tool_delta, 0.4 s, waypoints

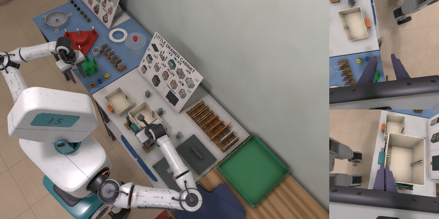R -61 1217 498, -31 86 39, 77 0 63, 2. L -406 1155 764, 0 100 0, -78 0 -63, 44. Base. Camera 1402, 4 89 45, 100 -5 0

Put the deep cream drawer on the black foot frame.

R496500507500500500498 L500500500500500500500 B500500500
